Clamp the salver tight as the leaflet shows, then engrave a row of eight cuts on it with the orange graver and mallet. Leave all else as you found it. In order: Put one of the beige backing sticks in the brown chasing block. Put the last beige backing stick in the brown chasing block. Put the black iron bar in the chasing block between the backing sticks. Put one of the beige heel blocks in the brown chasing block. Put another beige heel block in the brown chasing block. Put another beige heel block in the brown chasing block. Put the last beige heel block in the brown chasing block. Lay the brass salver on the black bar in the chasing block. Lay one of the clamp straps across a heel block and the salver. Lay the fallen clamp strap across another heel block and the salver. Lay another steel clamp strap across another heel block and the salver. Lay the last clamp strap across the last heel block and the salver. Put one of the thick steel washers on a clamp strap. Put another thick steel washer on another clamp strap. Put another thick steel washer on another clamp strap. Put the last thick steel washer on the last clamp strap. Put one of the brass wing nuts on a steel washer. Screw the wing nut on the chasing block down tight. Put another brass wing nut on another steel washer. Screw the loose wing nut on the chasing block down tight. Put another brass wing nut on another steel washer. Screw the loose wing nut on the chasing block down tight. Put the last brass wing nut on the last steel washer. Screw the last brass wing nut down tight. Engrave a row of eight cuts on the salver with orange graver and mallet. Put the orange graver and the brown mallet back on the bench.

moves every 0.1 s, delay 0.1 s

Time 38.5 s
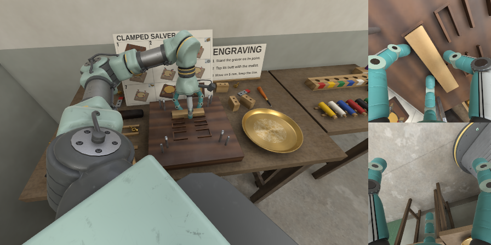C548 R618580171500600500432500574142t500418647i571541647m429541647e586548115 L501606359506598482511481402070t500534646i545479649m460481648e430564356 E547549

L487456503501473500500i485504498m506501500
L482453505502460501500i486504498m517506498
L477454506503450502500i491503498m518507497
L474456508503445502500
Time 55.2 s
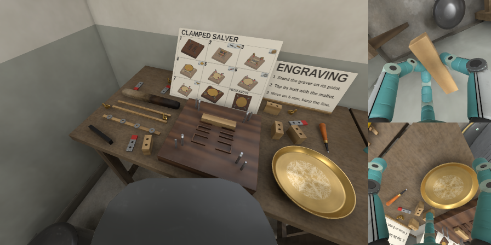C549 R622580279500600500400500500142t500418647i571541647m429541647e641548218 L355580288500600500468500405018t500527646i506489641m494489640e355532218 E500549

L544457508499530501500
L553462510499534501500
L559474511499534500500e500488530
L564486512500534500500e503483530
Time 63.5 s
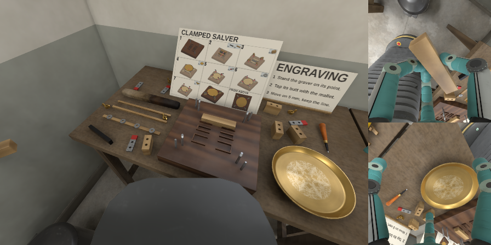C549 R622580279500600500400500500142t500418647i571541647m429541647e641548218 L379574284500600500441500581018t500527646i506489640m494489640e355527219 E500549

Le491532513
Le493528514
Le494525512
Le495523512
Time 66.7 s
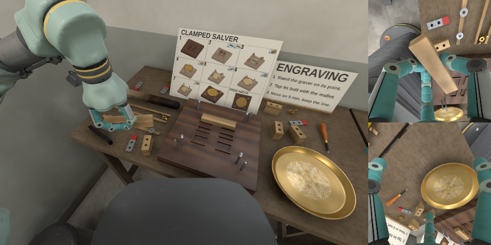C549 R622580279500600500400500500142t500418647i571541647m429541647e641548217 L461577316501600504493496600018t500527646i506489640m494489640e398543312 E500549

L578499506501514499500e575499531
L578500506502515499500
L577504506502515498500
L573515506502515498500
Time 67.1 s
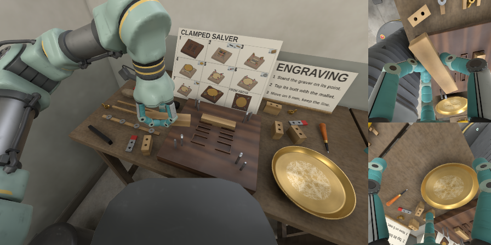C549 R621580279500600500400500500142t500418647i571541647m429541647e641548217 L487577319502600504509495599018t500527646i506489640m494489640e423541322 E500549

L567529505501515498500
L556545505501515499500
L545554504501515499500
L531552502502512499500e525538501
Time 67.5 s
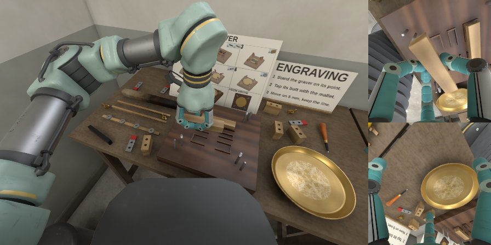C549 R621580279500600500400500500142t500418647i571541647m429541647e640548217 L509587321503600505526495596018t500527646i506489640m494489640e441548324 E500549

L520542501501508498500e517535499
L509526500
L504512500501502499500
L500504499
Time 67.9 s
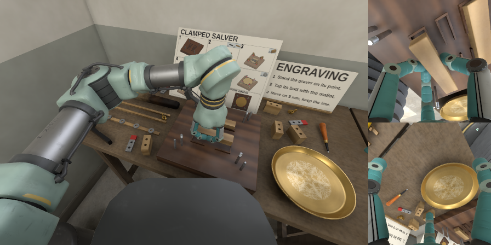C549 R621580279500600500400500500142t500418647i571541647m429541647e640548217 L516601322505600505534494594018t500527646i506489640m494489640e444557324 E500549

hold
hold
L498504495502500493500
L497508492504501486500
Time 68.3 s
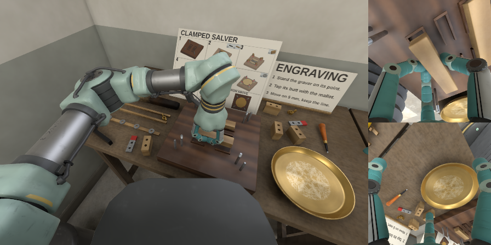C549 R621580279500600500400500500142t500418647i571541647m429541647e640549217 L516602322505600506535493593018t500527646i506489640m494489640e444558324 E500549

L496511492505501485500
L495509495506501488500
L494506498
L492503501
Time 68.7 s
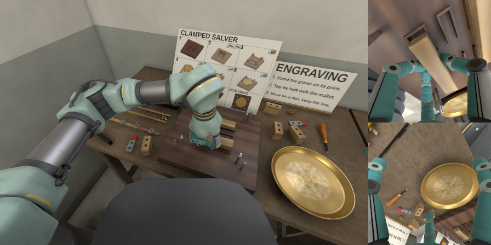C549 R621580279500600500400500500142t500418647i571541647m429541647e641548217 L516605320520597511534482592018t500527646i506489640m494489640e437567322 E500549

L494502501502499502500
L497502500503499505500
L499503499503499507500
L500503499502499507500e513486503
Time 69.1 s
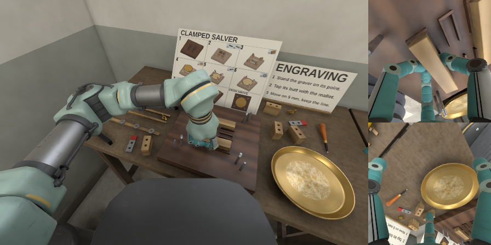C549 R621580279500600500400500500142t500418647i571541647m429541647e640549217 L515606321518597514534480592018t500527646i506489640m494489640e437566323 E500549

L500502497
L499500496e504490502
L498501495e501495501
hold
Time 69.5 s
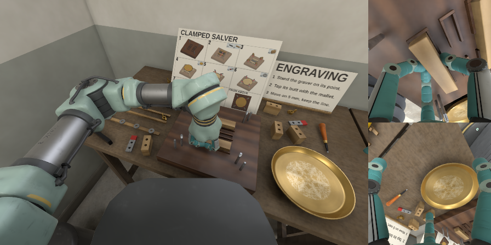C549 R621580279500600500400500500142t500418647i571541647m429541647e640548217 L515607320513598516534480592018t500527646i506489640m494489640e439562323 E500549

L498501496497500501500t500475489i490513491
L499502497495500502500m510513491
L499503499491500503500
L500503500490500504500
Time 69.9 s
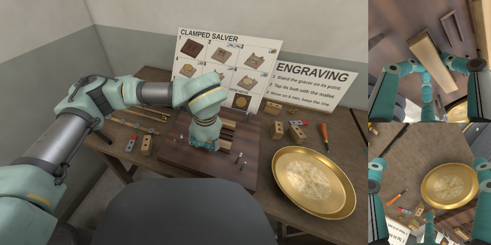C549 R621580279500600500400500500142t500418647i571541647m429541647e640548217 L515607320512598513535483592018t500528646i506490640m494490640e439561323 E500549

L500502501490500503500
L500502501492500503500
hold
hold
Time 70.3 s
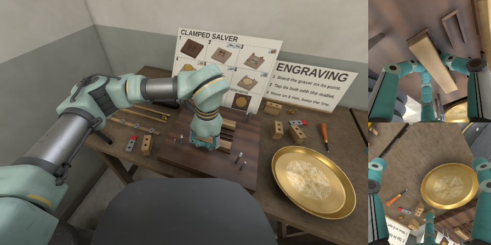C549 R621580279500600500400500500142t500418647i571541647m429541647e640548217 L515607321509600504535494593018t500527646i506489640m495489640e441561324 E500549

hold
Lm510514491
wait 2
Lt500487495i495507496m506507496
Lt500501500i499500500m501500500
L499504499t500502500i501499500m499499500
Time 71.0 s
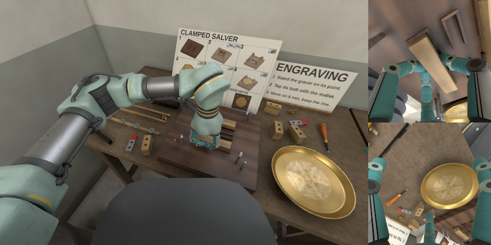C549 R621580279500600500400500500142t500418647i571541647m429541647e640548217 L515607321509600503535494594019t500527646i506488641m495488641e441561324 E500549

Lt500503500i502499500m497499500
Lt500504500i503499500m497499500
L499503499t500508501i514495503m488496502
Lt500509501i520492506m484496504
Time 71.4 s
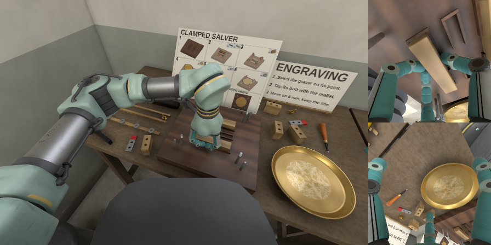C549 R621580279500600500400500500142t500418647i571541647m429541647e640548217 L515607321508600502535495594024t500530645i507488639m491487641e441561324 E500549

Lt500508501i527493508m484497504
Lt500501500i530492508m489498503
Lt500496500i530489508m493499502
Li531490508
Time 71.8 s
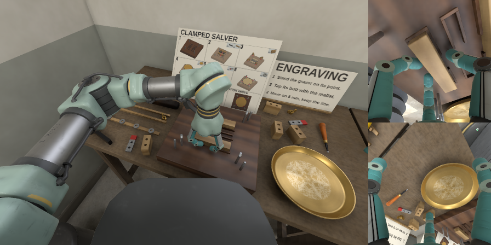C549 R621580279500600500400500500142t500418647i571541647m429541647e640548218 L515607321508600502535495594045t500538647i518487641m474483646e441561324 E500549

Li531489508
L497498499i531489507
L496488500i532488506m499500500
L492475500i530488505
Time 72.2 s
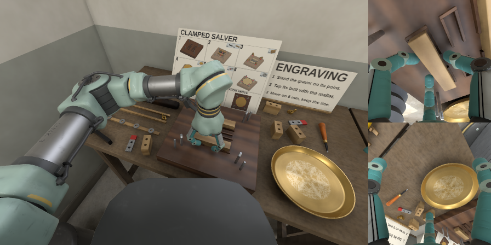C549 R621580279500600500400500500142t500418647i571541647m429541647e640548218 L515605321508600502535495594052t500534647i531485646m472483646e441560324 E500549

L487458501500501499500i500498501
L478444502500502500500i482506498
L468437503500504501500i479508497
L456440505500504501500i485506497
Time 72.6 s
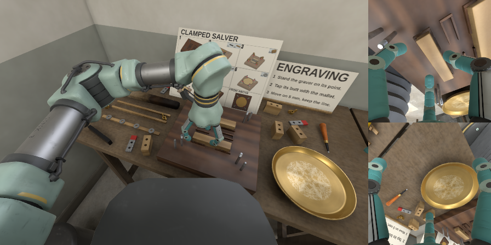C549 R621580279500600500400500500142t500418647i571541647m429541647e640548217 L511593321508600502536496593058t500534647i539480648m471483646e436548324 E500549

L443451507500505502500i493502499e451464491
L433466508499505502500i498500500e440476487
L425481509499505502500e435488483
L422491510499504501500
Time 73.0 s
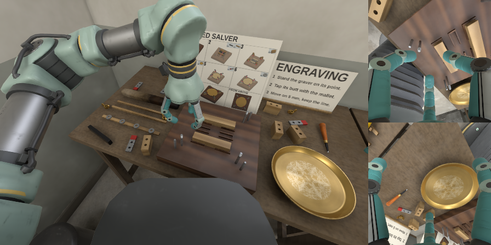C549 R621580279500600500400500500142t500418647i571541647m429541647e640548217 L492578324506600501541496591052t500534647i529483647m471483646e418538320 E500549

L420497510500504502500
L420499510500504502500
L420499509500504502500
L420499510500504502500
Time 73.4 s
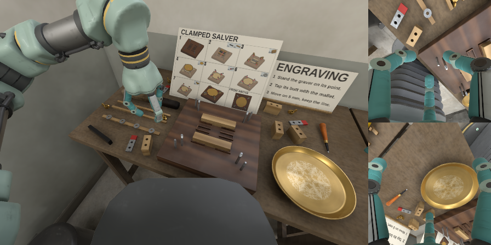C549 R621580279500600500400500500142t500418647i571541647m429541647e641548217 L466577328505600501545497589052t500534647i529483647m471483646e395537310 E500549

L420499510500504502500
L421502510500504502500
L422507510500504502500
L427519509500505502500
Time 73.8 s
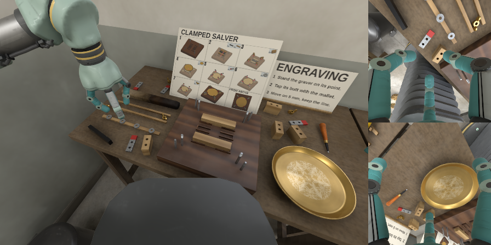C549 R622580279500600500400500500142t500418647i571541647m429541647e641548217 L440577331503600500550498587052t500534647i529483647m471483646e378536296 E500549

L435535508500505502500
L446550506500505502500
L456559505500504502500
L468556503500503501500
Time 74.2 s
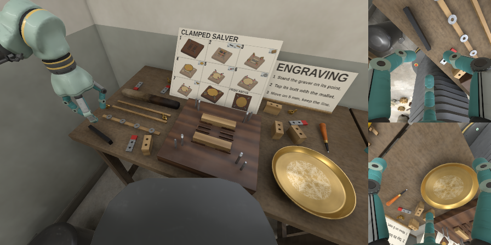C549 R622580279500600500400500500142t500418647i571541647m429541647e641548217 L420589334501600500554499584052t500534647i529483647m471483646e368543286 E500549

L479547501500502501500
L490532500
L496518499
hold
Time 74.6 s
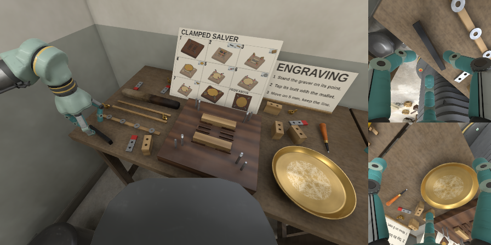C549 R622580279500600500400500500142t500418647i571541647m429541647e641548217 L413604335500600499556500583052t500534647i529483647m471483646e366549283 E500549

hold
hold
hold
L500507499t500495500i496503500m504502500
L500515499501500500500
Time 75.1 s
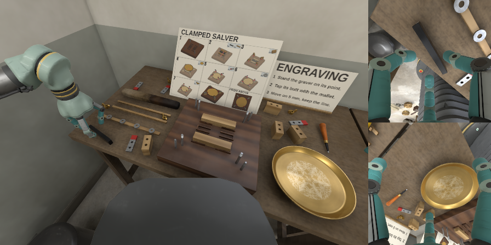C549 R622580279500600500400500500142t500418647i571541647m429541647e641548217 L413605335500600500556500583052t500534647i529483647m471483646e366550283 E500549

L500522499t500495500i496503500m504502500
L500524499t500496500i496502500m504502500
L500521499t500494499i492504498m507504498
L500517499t500499500i498501500m502501500
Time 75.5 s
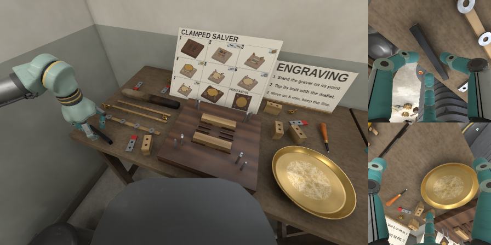C549 R622580279500600500400500500142t500418647i571541647m429541647e641548217 L413612335500600500556500583039t500527646i524486647m476486646e366553283 E500549

L500510500t500494498i493504497m507504498
Lt500502501i502499501m498499501
Lm498499501
Lt500503501
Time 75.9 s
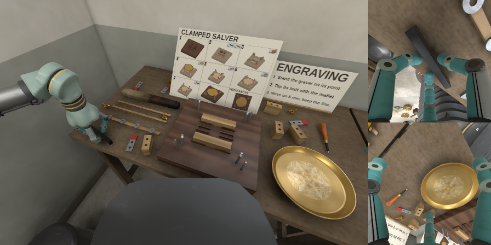C549 R622580279500600500400500500142t500418647i571541647m429541647e641548217 L413616335500600500556500583032t500524646i520488646m480488646e366555283 E500549

hold
hold
Lt500491500i493504500m507504500
Lt500488500i490506500m510506500
Lt500493500i495503500m505504500
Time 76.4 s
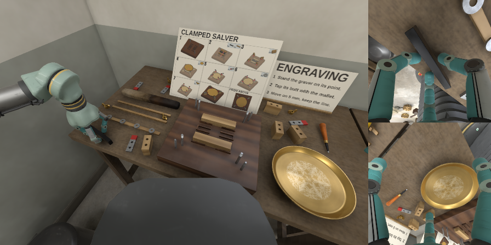C549 R622580279500600500400500500142t500418647i571541647m429541647e641548217 L413616335500600500556500583025t500520647i518490647m482489647e366555283 E500549

Lt500495497i492504496m507505496
Lt500488493i484509490m515509490
Lt500480488i476515483m523514483
Lt500479488i481514486
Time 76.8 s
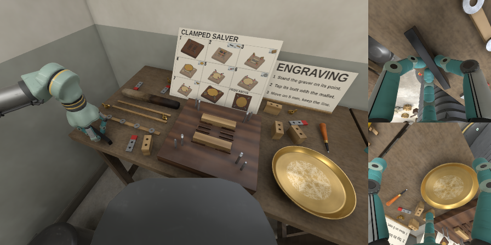C549 R622580279500600500400500500142t500418647i571541647m429541647e641548217 L413616335500600500556500583008t500517646i506493642m493493641e366555283 E500549

Lt500477487i487514490m513513491
L500494499t500477487i488514490m512514491
L500486499i489515490
L500474499i489516489m511515490
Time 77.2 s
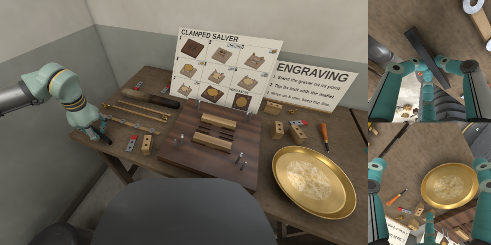C549 R622580279500600500400500500142t500418647i571541647m429541647e641548217 L413615335500600500556500583008t500517645i506493642m494493642e366554283 E500549

L500461499
L500456499
L500458499i490517490m510516491
L500468499
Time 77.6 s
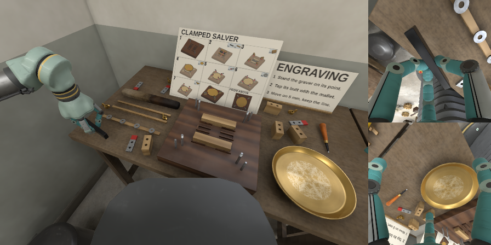C549 R622580279500600500400500500142t500418647i571541647m429541647e641548217 L413603335500600500556499583007t500517646i506493642m494493642e366548283 E500549

L500481499m509516491
hold
Li491517490m508516491
hold
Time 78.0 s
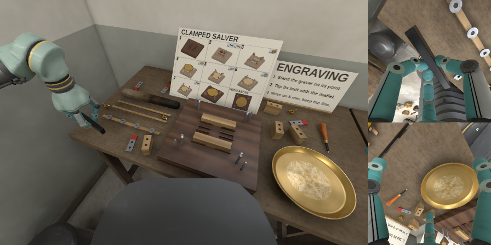C549 R622580279500600500400500500142t500418647i571541647m429541647e641548217 L413599335500600500556500583007t500518646i506494643m494494642e366546283 E500549

Lt500476486i492517490m507516491
L501497499
L511492499i493518491m506517492
L524487498500499500500
L543482497501497500500
L559480497501496500500t500475485i495518491m505517492
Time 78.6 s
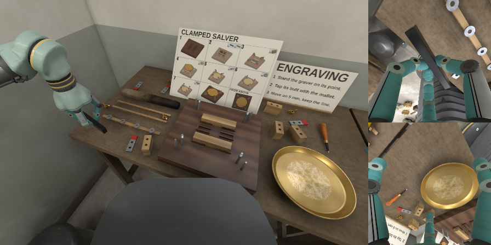C549 R622579279500600500400500500142t500418647i571541647m429541647e641548217 L418597335500600500556500583007t500518646i506494643m494494642e369545287 E500549

L570485496501495500500
L575491496500495500500m504517493
L577496496500495500500i496518492m503517493
L577498496500495499500e556507546
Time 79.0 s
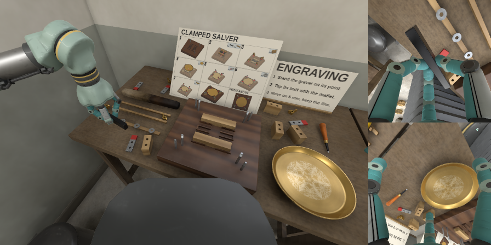C549 R622580279500600500400500500142t500418647i571541647m429541647e641548217 L440593334500600501551499586007t500518646i506494643m494494643e382544301 E500549

L577498496501495499500
L577498496501495499500
L577498496501496500500
L577498496501496500500
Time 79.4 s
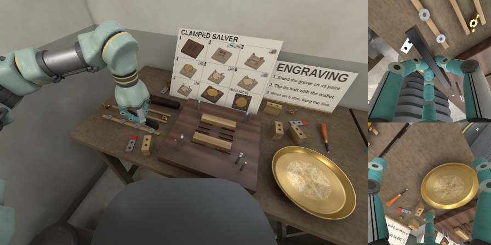C549 R622580279500600500400500500142t500418647i571541647m429541647e641548217 L466593334500600501546499589007t500518646i506495643m494494643e402546315 E500549

L577498496501495499500
L576498496501495499500t500474484m503517493
L576498496501495499500e576505516
L576499495500495499500e577505511
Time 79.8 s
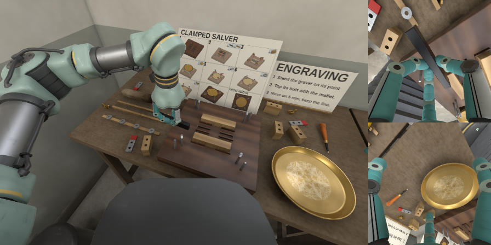C549 R621580279500600500400500500142t500418647i571541647m429541647e640548217 L491593333500600502541498591007t500518646i506495643m494494643e426546322 E500549

Re500500502 L575505495500495499500
L571512496501495499500
L556518496
L539517497501498500500
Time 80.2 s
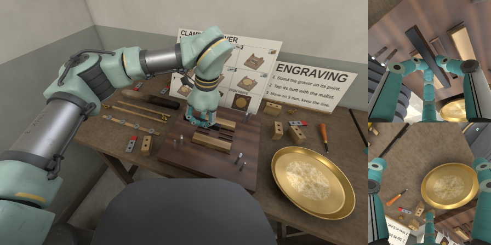C549 R621580278500600500400500500142t500418647i571541647m429541647e640548217 L516596332500600502536499593007t500518646i506495643m494494643e449549324 E500549

L520512498
hold
Lt500473483i497518493m502517493
L500498499501500499500
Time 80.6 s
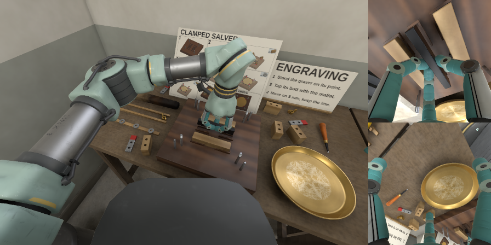C549 R621580279500600500400500500142t500418647i571541647m429541647e640548217 L523600332499600502535498594007t500518646i506495643m494494643e454551323 E500549

hold
hold
hold
L499500496505500495500
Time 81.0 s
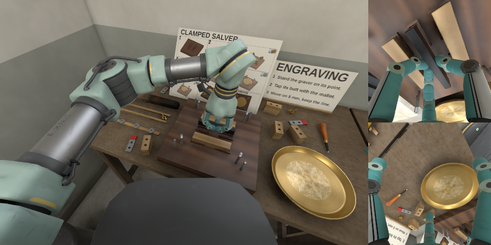C549 R621580279500600500400500500142t500418647i571541647m429541647e640548217 L524600332500600503535498594007t500518646i506495643m494494643e454551323 E500549

L499503494510500490500
L498505493512501488500
L497505494511501490500
L494504497
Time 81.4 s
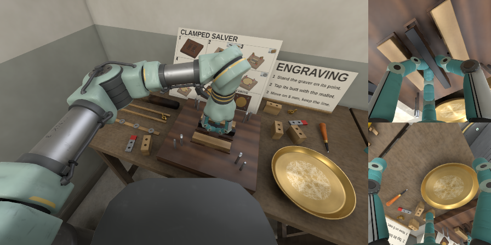C549 R621580279500600500400500500142t500418647i571541647m429541647e640548217 L524602331509599513535485593007t500518646i506495643m494494643e448556324 E500549

L492502500504500498500
L494502501502499502500
L497502500503498505500
L501502499503498507500
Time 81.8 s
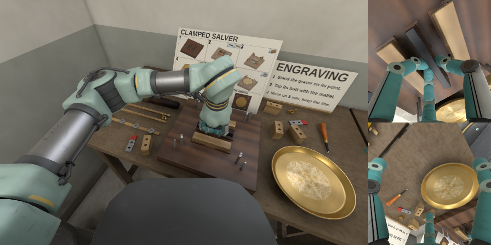C549 R621580279500600500400500500142t500418647i571541647m429541647e640548217 L522603331511598517534480592007t500518646i506494643m494494643e447557324 E500549

L503502498503499506500
L502501497
L500499495
L498499495
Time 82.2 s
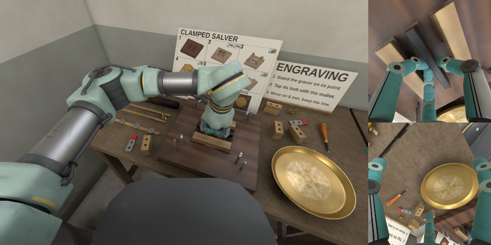C549 R621580279500600500400500500142t500418647i571541647m429541647e640548217 L523605331505598520534479592008t500518646i506494643m493494643e450555324 E500549

L498499496499500500500
L499500498496500501500
L500502499493500503500
L501502501488500504500
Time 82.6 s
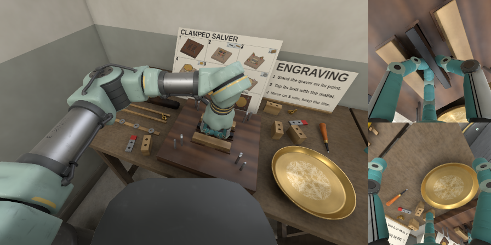C549 R621580279500600500400500500142t500418647i571541647m429541647e640548217 L523605330504598518534481592007t500519646i506495643m493495643e451555323 E500549

L501501502486500505500
L501500503486500504500
L501499503489500504500
L500498502
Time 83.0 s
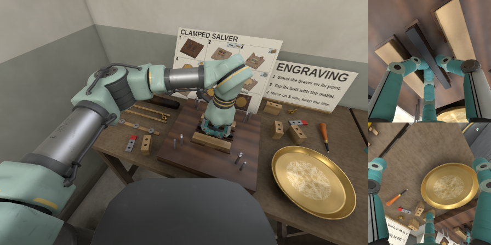C549 R621580279500600500400500500142t500418647i571541647m429541647e640548217 L524606331499600504535497594008t500519646i507495643m493495643e454555323 E500549

hold
hold
hold
R495501511500496500500t500504500i497498500m503498500 L499499499t500479488i495510495m504509496
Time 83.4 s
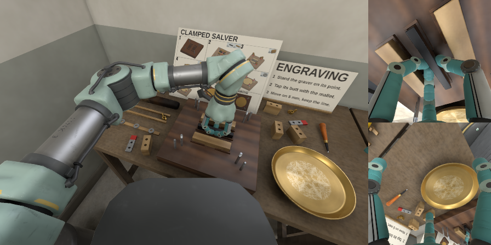C549 R621580279500600500400500500142t500418647i571541647m429541647e640548217 L524606331497600500535501594008t500519646i507495643m493495643e455554323 E500549

R491503525500491500500t500512500i490494500m510494500 Lt500492497i499504499m501504499
R486507544500484500500i490494500m510494500 Lt500501500i501500500m499500500
R482510558500480500500t500510499i491495499m509495499 L499497500t500503500i502500500m498500500
R479512568500476500500t500506500i491495500m509495500 L499487500t500503500i503499500m497499500
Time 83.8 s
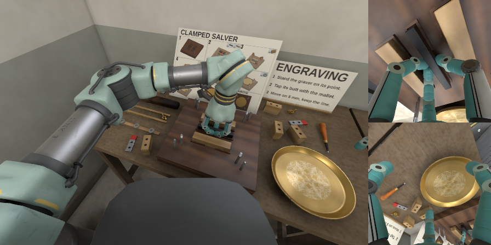C549 R618582291500600500401500486122t500431647i560534647m440534647e642548230 L524606331497600500535501594011t500521646i507493644m492493643e455554323 E500549

R477513572500475500500t500505500i490495500m510495500 L496476499t500503500i504499500m496499500
R477513572501474500500t500505500i490494500m510494500 L484468498t500505500i511495502m490496502
R477513572501474500500t500506500i490494500m510494500 L467467496t500502500i512495502m489495503
R477512571501475500500t500508500i490494500m510494500 L448470495500500499500i509496502
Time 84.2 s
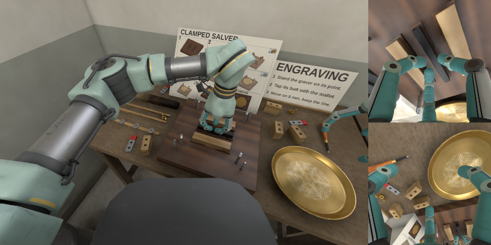C549 R611587314500600499409499458100t500438647i548528647m452528647e639550254 L520598331497600500535501594026t500525646i516490645m484490645e451548323 E500549

R476512572501475499500t500508500i490494500m510494500 L434474495e437490501
R476512572501475499500t500509500i490494500m510494500 L425480494i502499501
R477512573501474499500t500509500i490494500m510494500 L422484494m498500501
R478512572501474500500t500509500i491495500m509495500 L421486494499500500500
